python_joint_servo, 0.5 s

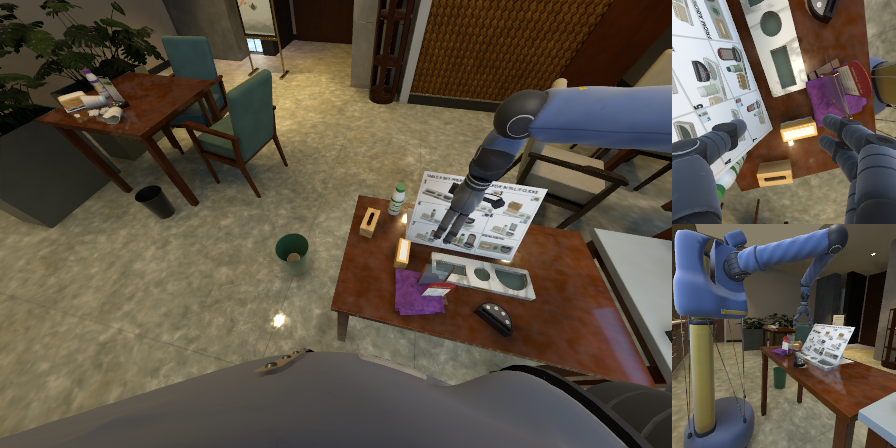R joints 107 58 -115 127 -76 0 8, 590 -332 1000, 0 0 -100, -86 50 0, 99, tips 0 -61 177, 15 60 178, -15 60 178. Torso joints 780. Base. Camera 130 -2 1587, 59 5 -80, 8 -100 0
arm.servo_j([1.863, 1.007, -2.009, 2.215, -1.332, 0.005, 0.133])
arm.gripper.move(0.099)
arm.move_thumb(0.000, -0.061, 0.177)
arm.move_index(0.015, 0.060, 0.178)
arm.move_middle(-0.015, 0.060, 0.178)
torso.move(0.780)
base.move(0.000, 0.000, 0.000)

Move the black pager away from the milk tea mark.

arm.servo_j([1.862, 1.004, -2.009, 2.215, -1.332, 0.006, 0.136])
base.move(-0.031, -0.101, -0.089)
